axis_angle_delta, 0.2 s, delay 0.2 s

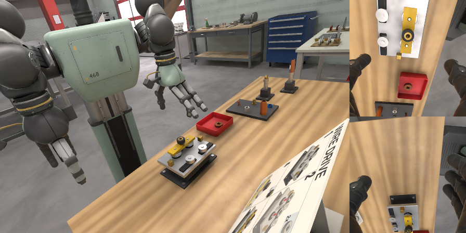R 453 -241 234, 0 0 -100, -99 -16 0, 100, tips 0 -60 145, 23 58 147, 0 58 147, -23 58 147. L 424 87 233, 0 0 -100, -98 -19 0, 100, tips 0 60 145, 23 -102 129, 0 -58 147, -23 -101 131. Base. Camera 897 -206 497, -76 46 -46, 58 79 -17

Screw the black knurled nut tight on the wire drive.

done
